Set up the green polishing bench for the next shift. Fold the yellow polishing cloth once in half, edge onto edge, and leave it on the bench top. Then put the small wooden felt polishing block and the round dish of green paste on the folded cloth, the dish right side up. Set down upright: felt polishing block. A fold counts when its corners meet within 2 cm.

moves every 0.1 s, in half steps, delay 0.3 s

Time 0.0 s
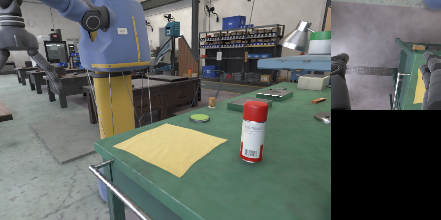C516 R391521409500600500574500567152t500408677i515590678m485590678e317396483

R500496504
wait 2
R499496503
hold
R498496505499502498500
R496494506
R493494505
R495494504500502500500
R496496506
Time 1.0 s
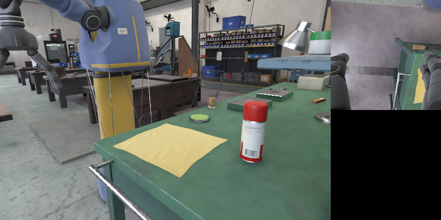C516 R390521409501600500575500566152t500408677i515590678m485590678e316396483

R494496507499502498500e496502502
R492496508499502498500
R491494508501504497500
R492494508501504497500
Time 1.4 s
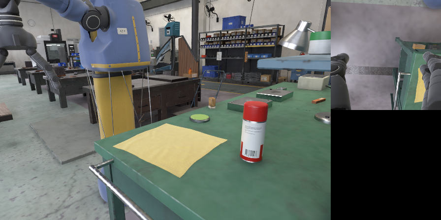C516 R389521410501600500576500565152t500408677i515590678m485590678e315396484

R492496506499504498500e491504504
R492496508499504498500e491504504
R491496510501504497500e487506506
R491496510500504496500e487508506
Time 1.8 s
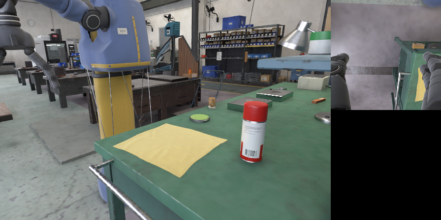C516 R387521411503600500577498563152t500408677i515590678m485590678e312397486

R491496510e487508506
R491496510501504497500e486514504
R494498511500504496500e485514505
R492498512500504496500e485512506
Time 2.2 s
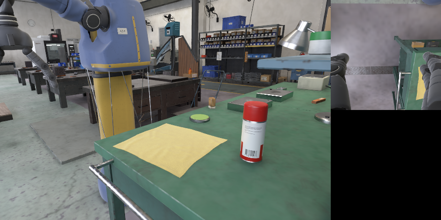C516 R385521412505600499579496561152t500408677i515590678m485590678e308398488

R492498512500504496500e485512506
R495498513502506495500
R495498513502506495500
R495500513500504496500e484514507
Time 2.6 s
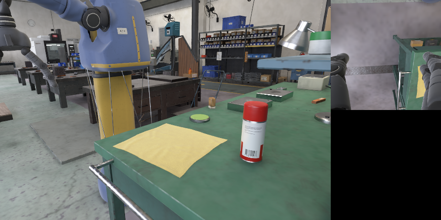C516 R384521413508600500581494559152t500408677i515590678m485590678e304401490

R496502515500504496500
R499502518502504495500
R499502518502504495500
R500502515502504495500e484518507
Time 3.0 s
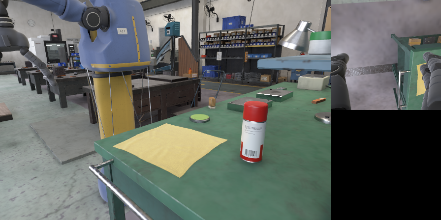C516 R383521416512599500582490556152t500408677i515590678m485590678e299404492

R501504517502506495500e485518506
R506502519503506492500e484522507
R507504521503504492500e485530505
R509504520503504492500e485530505
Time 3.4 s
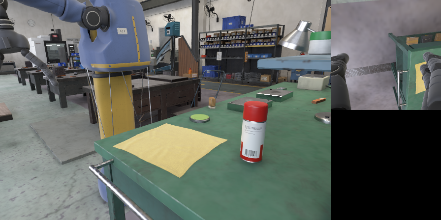C516 R383522418516599501584486553152t500408677i515590678m485590678e295408494

R511506519503504492500
R513506520501502493500
R516506521501502493500
R519506522503504492500e485538505
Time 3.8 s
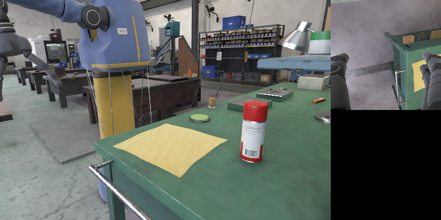C516 R384524422522598502585480549152t500408677i515590678m485590678e291414496

R519504522505504491500e489544500
R523506523505502491500e491540500
R526506524503502492500e490536502
R528506525503502492500e490540502
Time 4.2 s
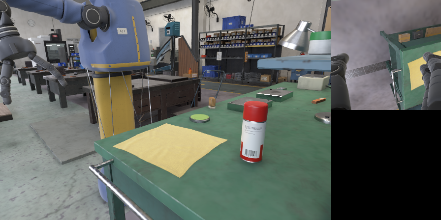C516 R388526426527596503585474547152t500408677i515590678m485590678e288420498

R533502525503500492500e491542500
R535502524505500491500e496544495
R537502525504500489500e495546498
R538504527504500489500
